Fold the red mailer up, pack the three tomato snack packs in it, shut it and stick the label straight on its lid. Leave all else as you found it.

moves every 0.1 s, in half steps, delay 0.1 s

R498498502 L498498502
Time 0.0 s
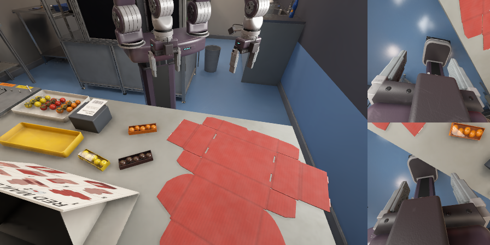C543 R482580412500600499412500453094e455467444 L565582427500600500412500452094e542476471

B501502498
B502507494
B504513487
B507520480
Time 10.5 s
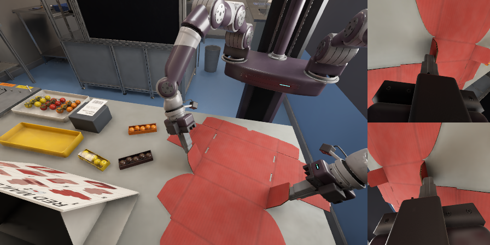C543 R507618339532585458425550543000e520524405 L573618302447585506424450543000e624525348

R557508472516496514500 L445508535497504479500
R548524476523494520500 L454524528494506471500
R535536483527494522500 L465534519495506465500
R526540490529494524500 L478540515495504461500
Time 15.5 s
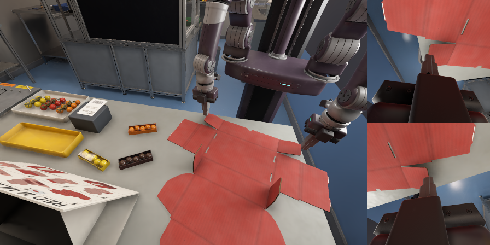C543 R524622395515599498414514549000e535500418 L612621346490599512414486549000e628501369

R491534505489496462500 L511534495528502528500
R508514499491496464500 L495514507526504528500
R521484491492496469500 L482486516523504523500
R531460484492496473500 L471462518520504519500
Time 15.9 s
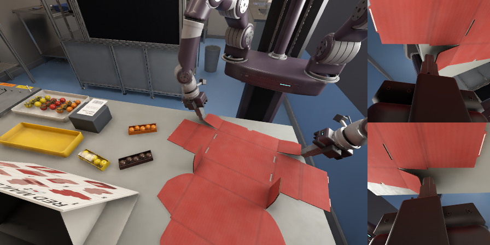C543 R523628396542590493421541545000e520512419 L613628345471590533421458545000e636513356

R539456479494498483500 L462456523512502512500
R548464476 L456462528
R554470473 L449470533
R559480472502500500500 L447480535498500500500
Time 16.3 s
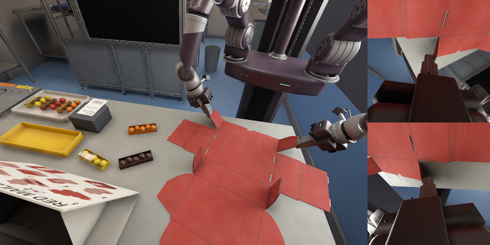C543 R532619390551586490424550543000e523509418 L604619350466585539425450543000e634510358

R561494470503500508500 L443494534493498493500
R559510472503502519500 L445508533486498486500
R546524478506504529500 L456524528478496481500
R533534484507504535500 L469534520475496478500
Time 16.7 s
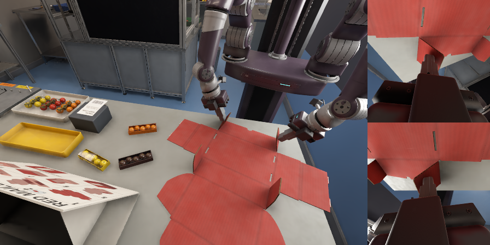C543 R544620383542591493420540545000e534505414 L592619357473591532420460545000e625506366

R523538491507504537500 L480538513473496476500
R515536494507504535500 L487536508473498476500
R506528499503502523500 L493526503480500485500
R500518500501500510500 L498518502491500495500
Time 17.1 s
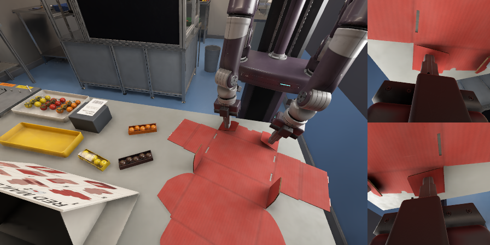C543 R549628381517599497414516549000e546506406 L588628360489598513414484549000e613507372

R500512502 L502514502
R500508502
R497490504 L506488499
R493468507 L510468497
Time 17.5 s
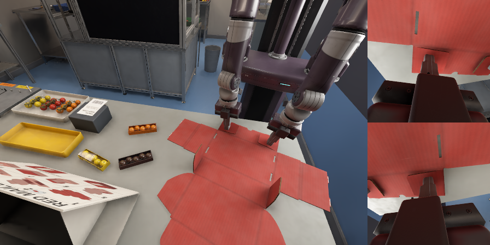C543 R549630381514599497414514549000e548507404 L588629360490599511414486549000e610508372

R484452510 L517452492
R475452517 L528450488
R464460523 L539460481
R458470526 L542466478500504500500
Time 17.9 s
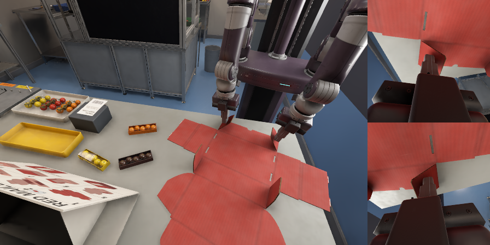C543 R544620384514599497414514549000e547500410 L592620357489599511414485549000e616501374

R466486525500498500500 L525450479497522504500
R480498525500492502500 L500432484493542507500
R488502529499474504500 L466444485491552509500
R490502529497454504500 L434468484493554509500
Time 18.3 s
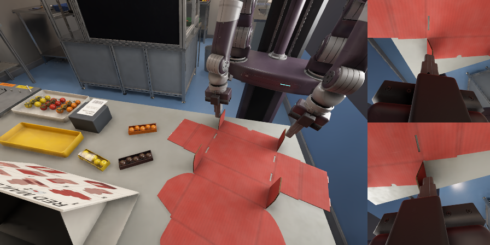C543 R538618389514599497411514544000e543497415 L595609352487599509427484566000e623494378

R494504527497444504500 L416488482493556509500
R498504528497442506500 L412496479493554509540
R506504529497442506500 L414498482492554511540
R510504528497442506500 L415500484490554513540
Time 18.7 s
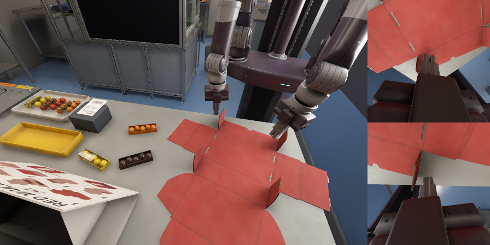C543 R537619395511599500401511504000e543497417 L577606348486598510461485591018e617497378

R512506526497444506500 L417510488490554513540
R510506526495444505500 L418522492492554513540
R511506524497442504500 L426540497492554513519
R513506524497444504500 L435556505492554513500
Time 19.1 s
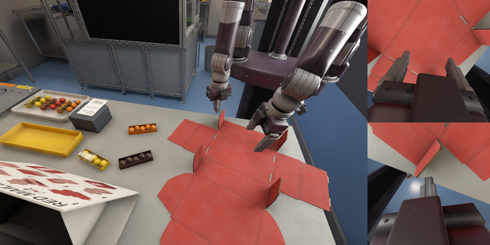C543 R539621400506600501408507461000e545497418 L559610346482598510501490599091e607504375

R517506521497444506500 L444566508490554513500
R520506515497444506500 L456568508490552513500
R523506505497442506500 L475560507492542511500
R523504495495446503500 L492546503495530507500
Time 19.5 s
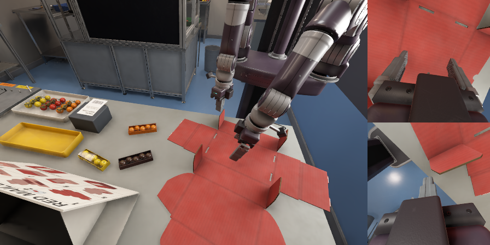C543 R543622404502600502433502426000e548497418 L548624348479597512541497591091e598517372

R524504489498466502500 L500528500497516506500
R522502487 L502516500
R518502488500498500500 L502510500
R511502492 L502512500
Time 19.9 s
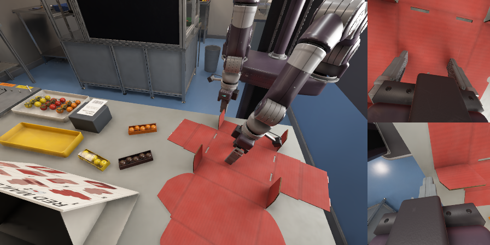C543 R547623401500600500450500413000e552498416 L547630348477596513550500587090e596523370

R505500495 L502516502
L502518502
hold
hold
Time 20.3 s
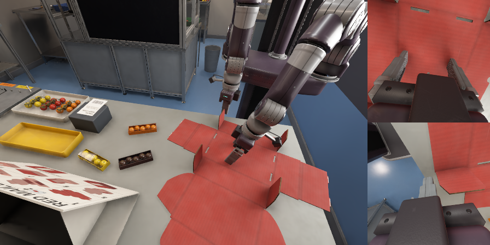C543 R548624400500600500450500413000e553498415 L547630348477597513550500587090e596523370

hold
hold
R500498498
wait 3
R495500489
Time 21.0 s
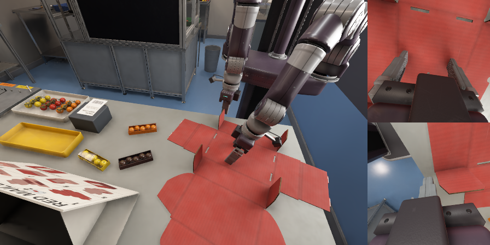C543 R548624400500600500450500413000e553498415 L547630348477597513550500587090e596523370

R493500479
R489484476
R487466476
R484458467
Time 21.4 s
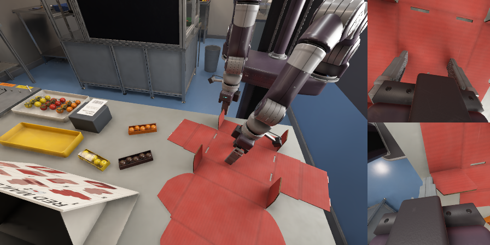C543 R547621397500600501450501413000e553498415 L547630348477597513550501587090e596523370

R480460459
R475464452 L504518503
R473472448
R472484443
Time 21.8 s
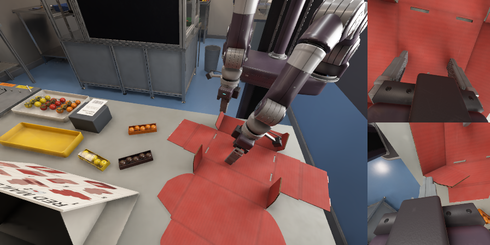C543 R542613389500600501451501413000e552494418 L547630347477597513550501587090e596523370

R470492443
R473502448
R476508452
R481512463
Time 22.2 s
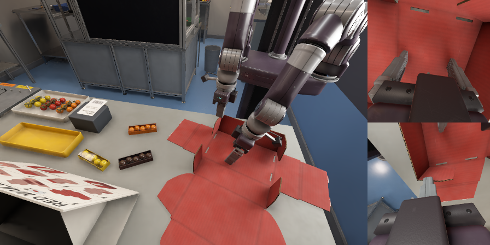C543 R536611378500600501451501413000e550496415 L547630347477596513550501587090e596523370

R486512474 L504512503
R492508485 L504480503
L503438505500500498460
L508394517
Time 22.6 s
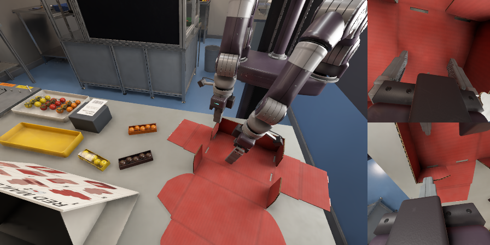C543 R533612373500600501450501413000e548499412 L547627348477597513550500587090e596522371

L521378539500500500500
L534406559
L542446573
L542486575
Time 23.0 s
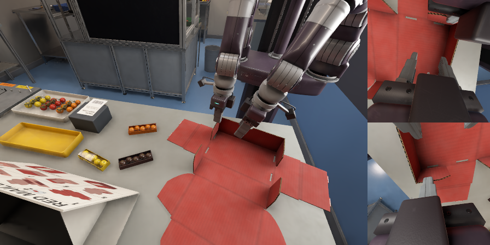C543 R534612374500600501450501413000e548499412 L552606357477597512550501587050e604504380

L537518566
L522560542
L510590516502500498478
L504568503
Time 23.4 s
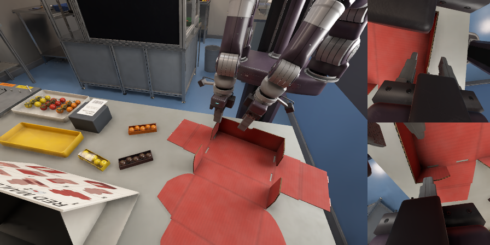C543 R534612374500600501450500413000e548499412 L558614368477597513550500587050e606501385

L502530500500500500461
L502506502
hold
hold
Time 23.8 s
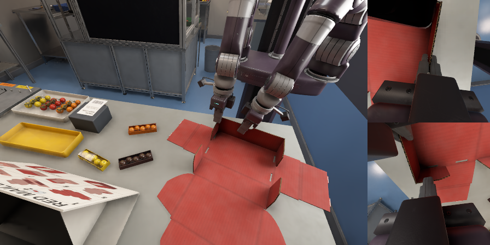C543 R534612373500600500450500413000e548499412 L558620368478597513550500587008e603507383

R502500502 L500502500
R502488502 L500506500
R497474493498500500500 L502508500
R474474456493500503500
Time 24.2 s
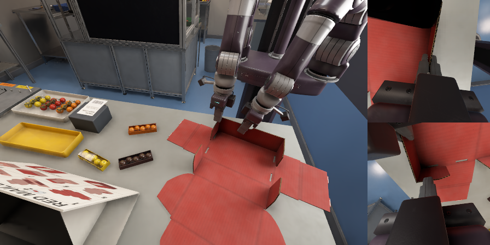C543 R534611373500600500450500413000e548498412 L558620368478597513549500587008e603507383

R447484416489500507500
R436490398487500508500 L500510500
R435490392484500510500
R437494392482500510500
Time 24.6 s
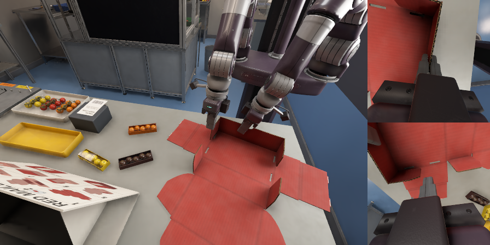C543 R522607356495600492451491413000e545502409 L558620368478597513549500587008e603507383

R439498392482500510500
R439498392485500508500
R442504395487500508500
R460538415489500507500
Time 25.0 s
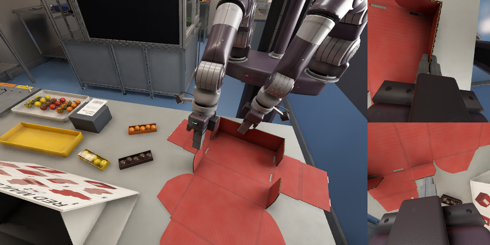C543 R508606333490598482451480415000e540514399 L558620368478597513549500587008e603507383

R478572440493500503500
R493578467
R500564488
R500534498
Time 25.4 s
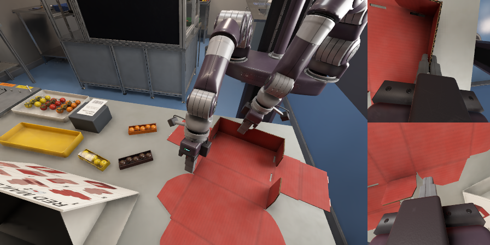C543 R504620322488597480452477416000e536533391 L558620368478597513549500587008e603507383

hold
hold
R502500500
hold
hold
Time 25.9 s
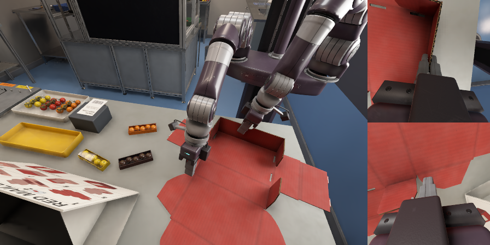C543 R504623322488597479452476416000e536535390 L558620368478597513549500587008e603507383

R502500502
hold
hold
hold
R504498513
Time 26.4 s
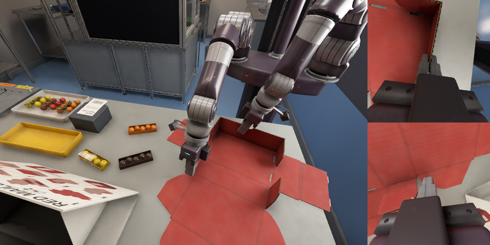C543 R504623322488597479452476416000e536535390 L558620368478597513549500587008e603507383

R510494526
R514482532
R516472533
R519468535
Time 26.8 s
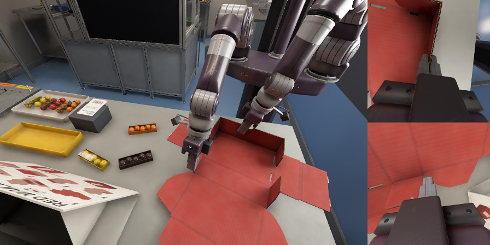C543 R506620326488597478452475416000e537529392 L558620368478597513549500587008e603507383

R521464537
R526466544
R527470548
R529478551505500497500
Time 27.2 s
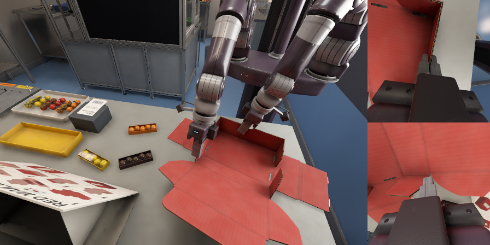C543 R510613334487597478452474416000e539517398 L558620368478597513550500587008e603507383

R531486553507500495512
R534496559513500494500
R537504566517500492540
R537510568520500489500
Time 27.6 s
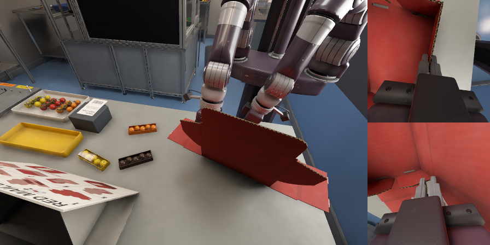C543 R517610346490598483451480415018e543509403 L558620368478597513550500587008e603507383

R537516568522500487539
R532512559520500489500
R529508551518500490505
R518510531513500494500
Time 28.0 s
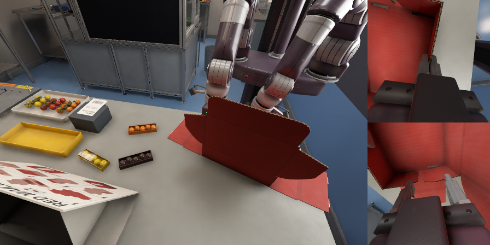C543 R525612359498600496450495413075e544505406 L558620368478597513550500587008e603507383

R506512513507500497495
R501512504
R501514504 L502508502500500500513
R501514504
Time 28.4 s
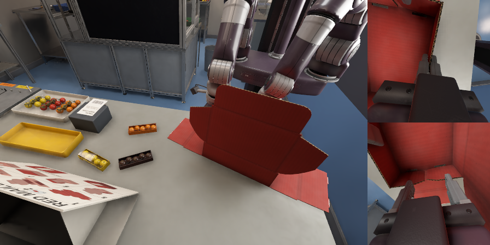C543 R526613361499600498450498413070e544505406 L558620368478597513550500587008e603507383

hold
R501514504
L500490498
L507448493
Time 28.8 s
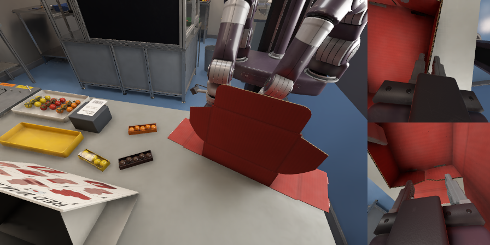C543 R526613361499600498450498413070e544505406 L559621368478597513550500587021e603508383

L518410484500496500500
L547420464503480496500
L573452440503464492480
L589480428503452490500
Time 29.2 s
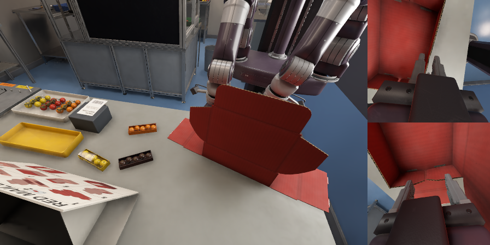C543 R526613361499600498450498413070e544505406 L566606362477597511541499591021e611498385

L594496424504442488500
L596502423502440486500
L598504421502440486500
L594508420502438486500
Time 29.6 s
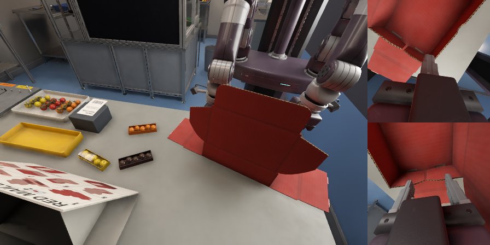C543 R526613361499600498450498413070e544505406 L586605345481598505500495600000e621495379

L591514416502438486500
L587522413502438486500
L581528413502440486500
L579532412502438486500
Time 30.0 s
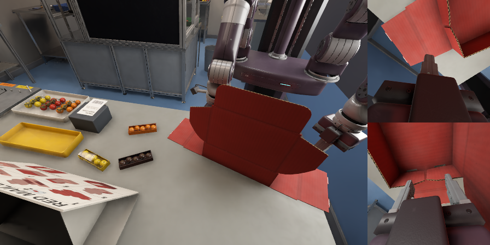C543 R526613361499600498450498413070e544505406 L605609326488599501455494589000e628498369

L577538416502438486500
L560562434502440486500
L538584457500444488500
L519580480499462492500
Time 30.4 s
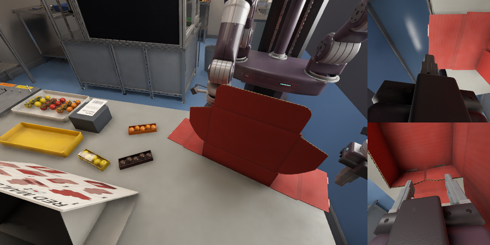C543 R526613361499600498450498413070e544505406 L619620310497600501420497560000e633509356

L505562497499484496500
L499534504
L499512504498498500500
hold
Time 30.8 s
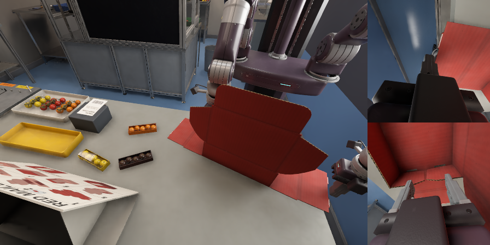C543 R526613361499600498450498413069e544505406 L621632309500600501413499550000e632519350

hold
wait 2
L498498502
hold
hold
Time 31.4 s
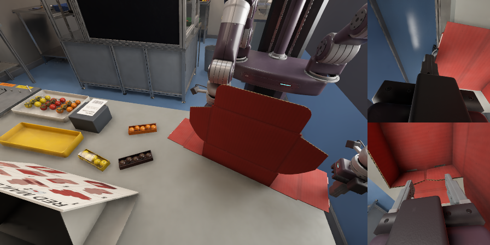C543 R526613361499600498450498413070e544505406 L621632309499600500413499549000e632519350

hold
L496500501
L492500501500502500500
L492498503
L493498503500502500500
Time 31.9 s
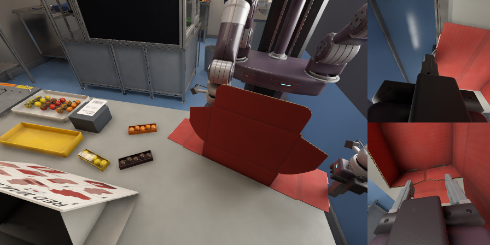C543 R526613361499600498450498413069e544505406 L620632309500600500413499550000e631520350

L494498501
L492496501500502500500
L492486503
L491474505
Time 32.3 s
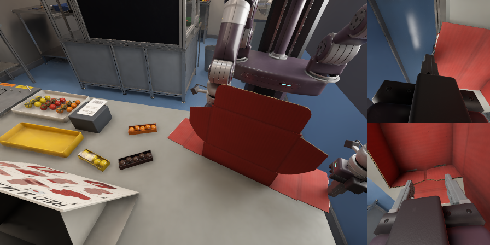C543 R526613361499600499450498413070e544505406 L619631309500600500414500551000e630519350

L487460506
L482448510
L476446515
L469452518
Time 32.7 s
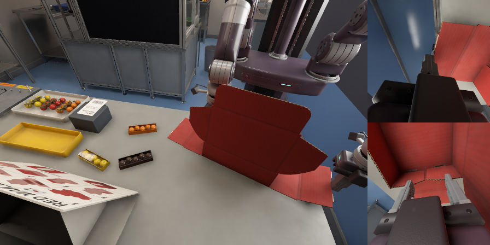C543 R526613361499600498450498413070e544505406 L617622310500600500414500551000e630514354

L469464518
L478478515502500502500
L504506499504500517500
L531534482508500531500
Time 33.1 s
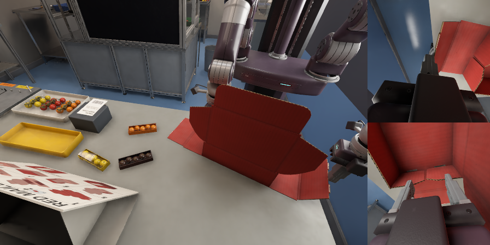C543 R526613361499600498450498413069e544505406 L612616313498600500414498551000e628508358

L540556477511498538500
L533562482511498538500
L513548494509498538500
L493520505507496537500
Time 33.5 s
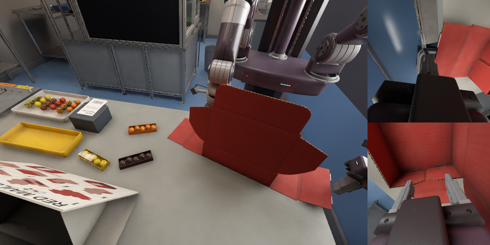C543 R526613361499600498450498413069e544505406 L620627308472596508418471549000e640518349

L480476511507494533500
L476438515506496529520
L471426518504498517500
L464432523503500507537
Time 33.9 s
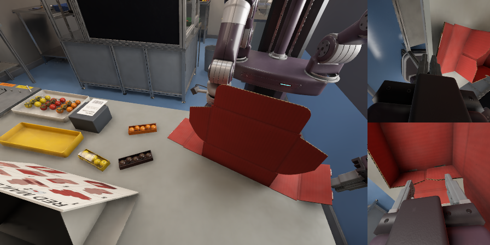C543 R526613361499600498450498413070e544505406 L616621310451586511425451545020e646520348

L460446525502500502500
L458458524502500502525
L456472526501500504500
L454482528503498508505
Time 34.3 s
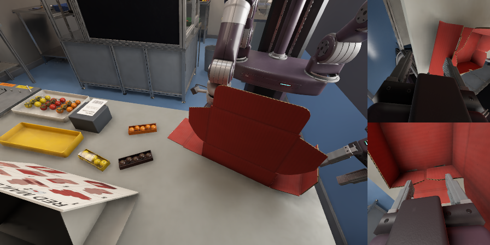C543 R526613361499600498450498413071e544505406 L608610315449585512426449545070e643510354

L447492533506496517500
L443498534507496523500
L447512535509496523500
L453524530507498519500
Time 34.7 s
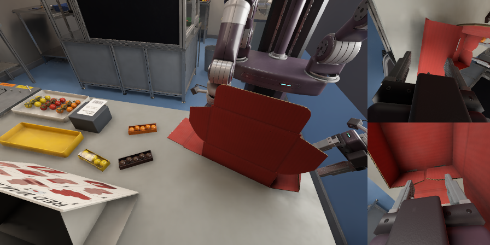C543 R526613361499600499450498413069e544505406 L596609322438577513432439540076e639509357

L460528527503500510500
L464524523501500504500
L469504522
L469484520500500500496
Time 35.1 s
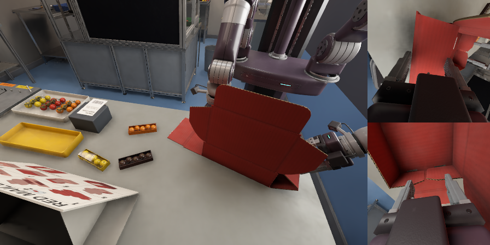C543 R526613361499600499450499413069e544505406 L588614327433572515436433538076e636514355

L467478522
L467482522500500500496
L467488522498502498500
L469496520499502496500
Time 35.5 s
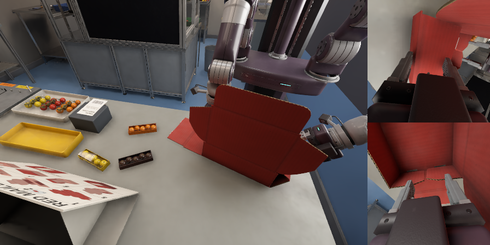C543 R526613361499600499450498413069e544505406 L581610331433573515436434538069e632511359

L475508517494504483500
L482524512492506471505
L489532508491506464500
L493536503489506464500
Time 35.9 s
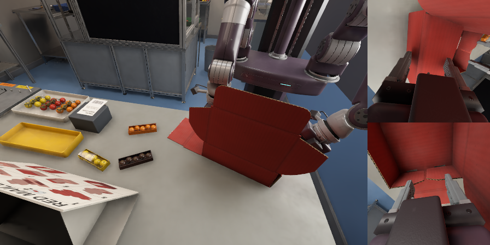C543 R526613361499600498450498413069e544505406 L577613334446583513428446543074e626508362

L500536500487504464500
L504538499489504464496
L507538495489504462500
L509536493489502462490
